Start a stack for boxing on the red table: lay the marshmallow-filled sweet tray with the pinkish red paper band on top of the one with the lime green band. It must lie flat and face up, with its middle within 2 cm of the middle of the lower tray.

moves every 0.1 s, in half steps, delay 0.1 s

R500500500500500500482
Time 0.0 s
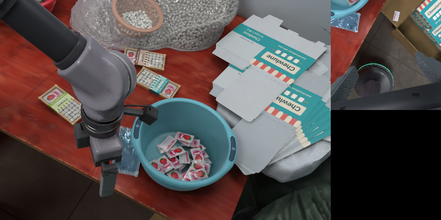C553 R499690351500600501533501406110e432579362

R497502512500502500500
R493504532500508500500
R488508558500514500500
R486514579500518500500
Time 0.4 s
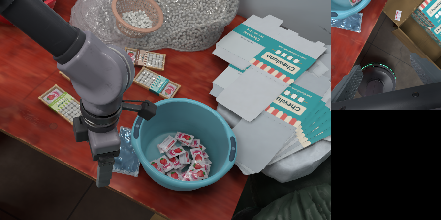C553 R498691356500600500529500404092e432578364

R482518592500522500500
R482516597502524501500
R483518601502524501500
R484526604502522501500
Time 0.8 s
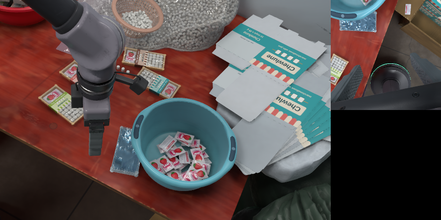C553 R494694376500600500512500401092e431577373

R483532606502522501500
R485532605503524499500
R485532600503524499500
R487532597503524499500
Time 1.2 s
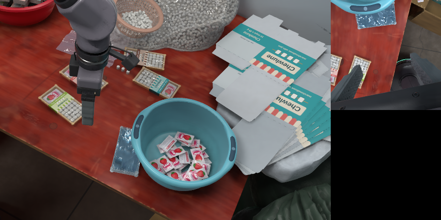C553 R490701398500600500494500400092e432579385

R487536597503524499500
R485540596502524501500
R485546596502522501500
R488550595503522499500
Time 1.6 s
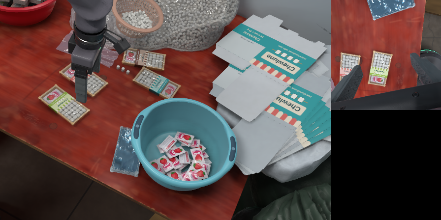C553 R487711422500600499475499403092e434586400

R487554590503524499500
R486556583503524499500
R486560579503524499500
R487566577503524499500
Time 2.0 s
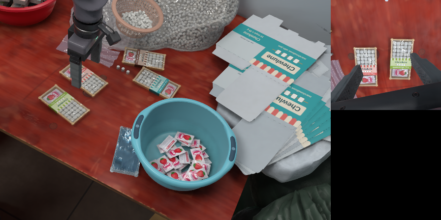C553 R484721438500600499459499409092e436594409

R490570570503522499500
R494568560503518497500
R496556544503514497500
R496540529503510499500
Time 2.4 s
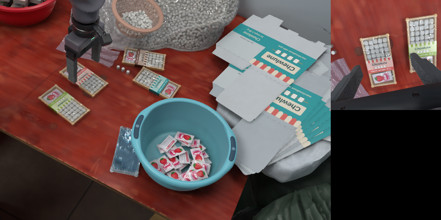C553 R481736452500600499446499416092e437608420

R498524514503506499500
hold
hold
hold
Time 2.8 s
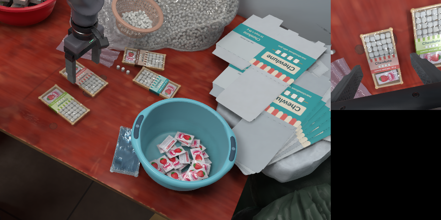C553 R481740455500600500442500418092e437613422

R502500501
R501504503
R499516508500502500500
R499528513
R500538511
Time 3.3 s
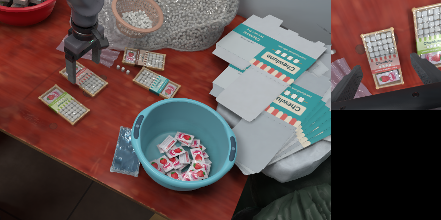C553 R481741455500600500442501419092e437615423

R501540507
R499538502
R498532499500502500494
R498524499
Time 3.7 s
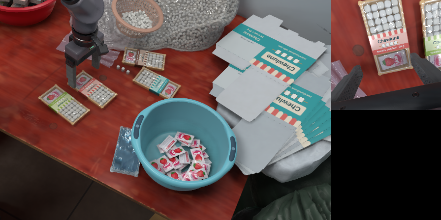C553 R481750457500600500442500419092e438622425

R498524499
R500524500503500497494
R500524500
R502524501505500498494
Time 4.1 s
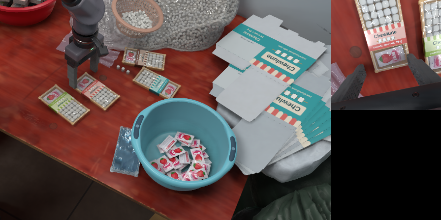C553 R480750457499600498441498419080e438624425

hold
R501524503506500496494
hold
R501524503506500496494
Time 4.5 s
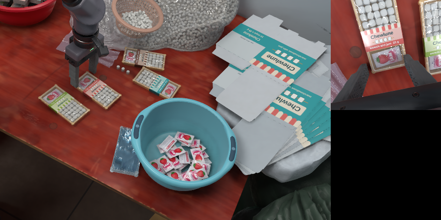C553 R480750457499600498441498419069e438624425

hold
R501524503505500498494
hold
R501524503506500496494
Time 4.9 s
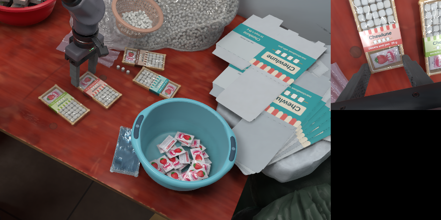C553 R480750457499600498441498419062e438624425

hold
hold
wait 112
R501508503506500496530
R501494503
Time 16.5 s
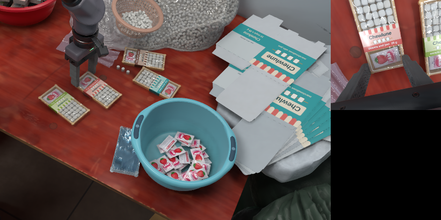C553 R480750457499600498441498419062e438624425

R504480500
R509470495
R519476486500500500500
R530486476
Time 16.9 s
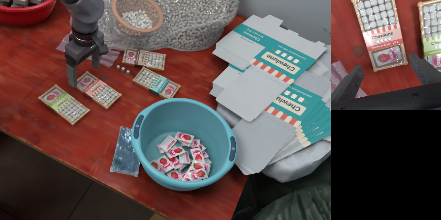C553 R481747456501600501441501419092e438619424

R538494468
R539500465
R532502472
R521504481
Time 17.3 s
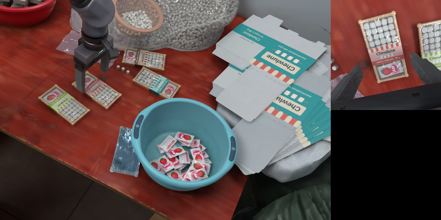C553 R489745450500600500441500419092e442620419

R510502491
R503500497
hold
hold
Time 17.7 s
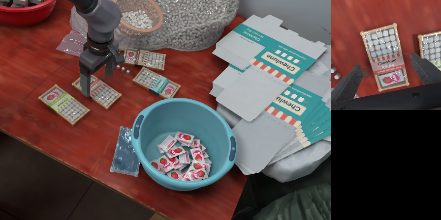C553 R491745448500600500441500419092e443621418

R500514500500498500500
R499526502
R499532502500498500500
R500528500501498498494
R499524497
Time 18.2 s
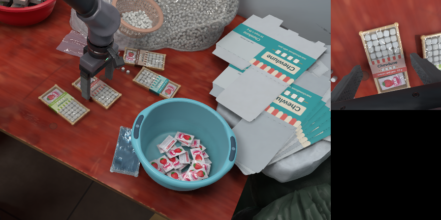C553 R491750448500600500442500418092e443625418

R499518497
hold
hold
R500500500500500500494
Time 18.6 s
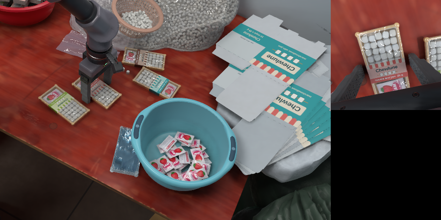C553 R491753447501600500443501418086e444628418

hold
R500502500500500500494
R500500500
R500500500500500500494
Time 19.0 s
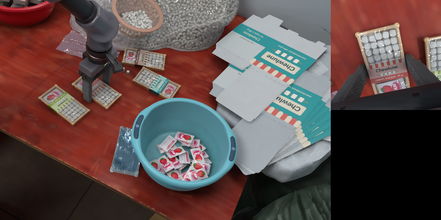C553 R491754447501600500443501418074e444628418

hold
R500500500500500500494
hold
hold
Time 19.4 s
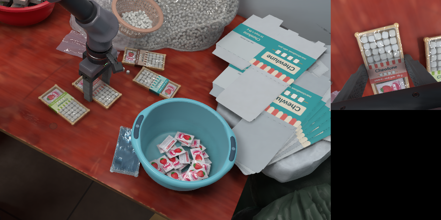C553 R491753447501600500443501418068e444628418

R499480497
R496458494
R481440483
R465432470499502502500
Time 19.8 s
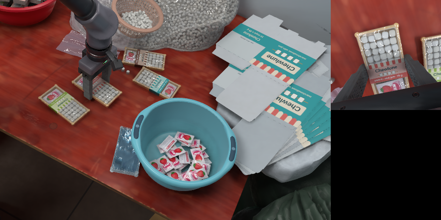C553 R491749447501600501443501418068e443623418

R445446455
R430468446498504504500
R432492447
R441508455
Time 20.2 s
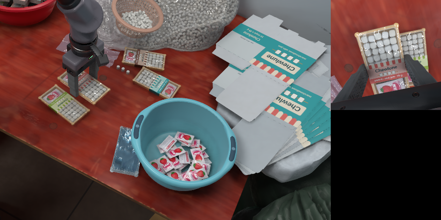C553 R480738438501600501441502419068e439605414

R457518468497502501500
R473522482
R486514492
hold
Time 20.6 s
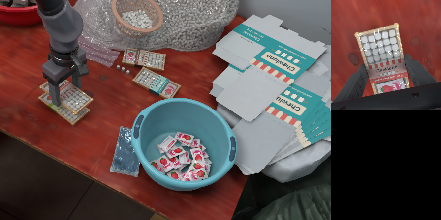C553 R471741431501600500440501420068e439602412

hold
R500500500
R500502500
R498514499
R496526498
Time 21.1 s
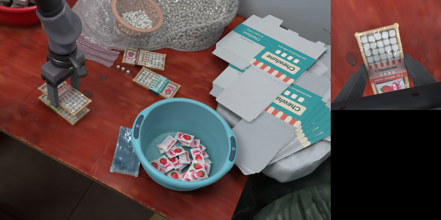C553 R470742430501600500440500420068e439602413

R498530499
R500526500
R499520502
R497516501
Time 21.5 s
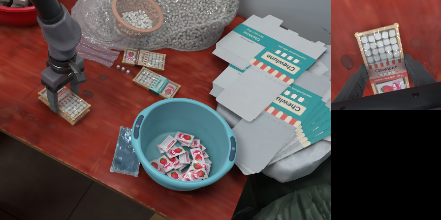C553 R470747430501600500440500420068e440607414

R497508501
hold
hold
hold
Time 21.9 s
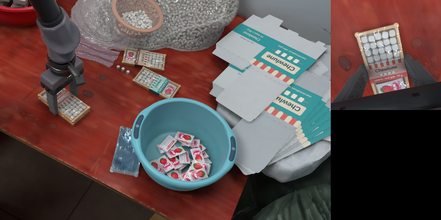C553 R469749430501600500440501420068e441608414

R500502500500500500524
hold
hold
hold
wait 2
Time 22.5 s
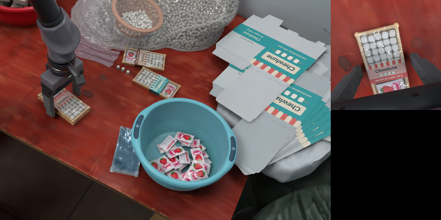C553 R469750430501600500440501420092e441609414

R500490500
R499472502
R499450502
R500432500
R500424500
